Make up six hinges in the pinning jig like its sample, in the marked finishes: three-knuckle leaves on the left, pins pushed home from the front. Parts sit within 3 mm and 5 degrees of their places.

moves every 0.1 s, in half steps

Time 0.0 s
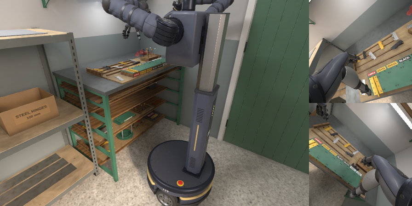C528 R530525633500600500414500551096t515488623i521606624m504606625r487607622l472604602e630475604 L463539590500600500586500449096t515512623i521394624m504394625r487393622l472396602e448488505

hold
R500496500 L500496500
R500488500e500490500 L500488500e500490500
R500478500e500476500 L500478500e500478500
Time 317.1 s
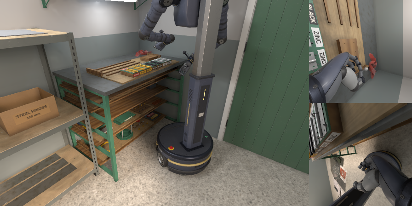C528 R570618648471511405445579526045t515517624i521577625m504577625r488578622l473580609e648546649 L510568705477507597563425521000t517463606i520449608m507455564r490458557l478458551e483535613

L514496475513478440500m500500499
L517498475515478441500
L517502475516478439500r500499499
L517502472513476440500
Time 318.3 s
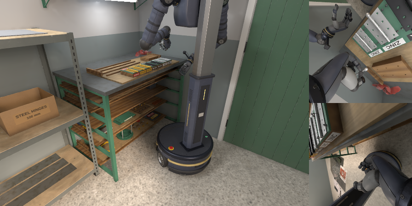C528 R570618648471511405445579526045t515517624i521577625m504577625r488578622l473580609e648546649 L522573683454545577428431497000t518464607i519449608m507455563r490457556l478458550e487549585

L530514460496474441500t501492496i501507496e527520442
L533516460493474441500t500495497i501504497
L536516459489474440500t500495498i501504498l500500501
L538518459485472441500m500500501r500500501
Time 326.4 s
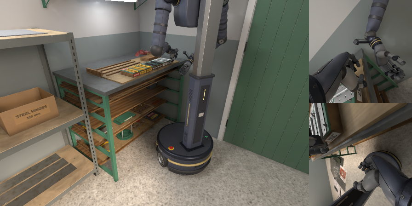C528 R570618648471511405445579526045t515517624i521577625m504577625r488578622l473580609e648546649 L551598665515594531444534425014t517473607i518433608m506456574r490460566l478461559e507554558

L481500513e484500512
L491500508e491500508
L497500503e497500503
Le499500502
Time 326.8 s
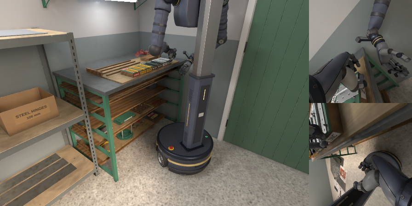C528 R570618648471511405445579526045t515517624i521577625m504577625r488578622l473580609e648546649 L548598667515594531444534425014t518474607i518433608m506456574r490460566l478461560e505554559

Lt499500499
Lt498500499
L500496500
L509480492
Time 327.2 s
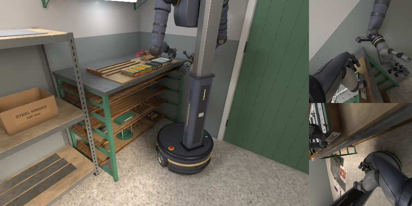C528 R570618648471511405445579526045t515517624i521577625m504577625r488578622l473580609e649546649 L548597667515594531444534425014t518473606i518433608m506456574r490460566l478461560e505554559

L516460488
L503434497
L481416513t501500501
L470420522
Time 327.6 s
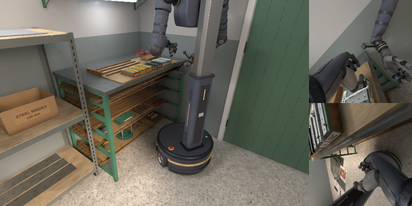C528 R570618648471511405445579526045t515517624i521577625m504577625r488578622l473580609e649546649 L548584667515594531444534425014t517473606i518433608m506456574r490460566l478461560e506554559

L470436525
L481466515500500500500
L493490505
hold
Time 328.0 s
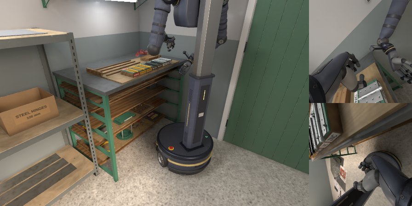C528 R570618649471511405445579526045t515517624i521577625m504577625r488578622l473580609e649546649 L544575670515594531444534425014t517473607i518433608m506456574r490460566l478461560e503554563

hold
hold
L500500500
hold
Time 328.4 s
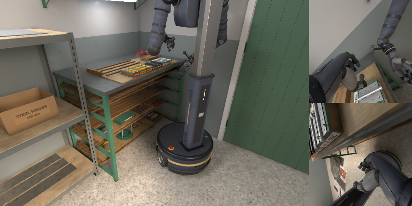C528 R570618648471511405445579526045t515517624i521577625m504577625r488578622l473580609e649546649 L544575670515594531444534425014t517473607i518433608m506456574r490460566l478461560e503554563

hold
hold
hold
hold
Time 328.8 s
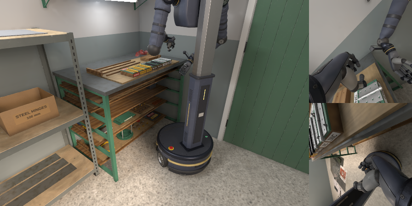C528 R570618648471511405445579526045t515517624i521577625m504577625r488578622l473580609e649546649 L544575670515594531444534425014t517473607i518433608m506456574r490460566l478461560e503554563

hold
hold
hold
hold
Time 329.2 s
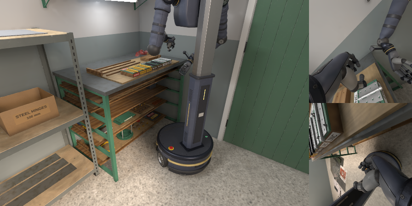C528 R570618648471511405445579526045t515517624i521577625m504577625r488578622l473580609e649546649 L544575670515594531444534425014t517473607i518433608m506456574r490460566l478461560e503554563

hold
hold
hold
hold
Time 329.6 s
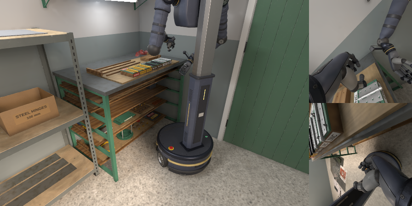C528 R570618648471511405445579526045t515517624i521577625m504577625r488578622l473580609e649546649 L544575670515594531444534425014t517473607i518433608m506456574r490460566l478461560e503554563

done
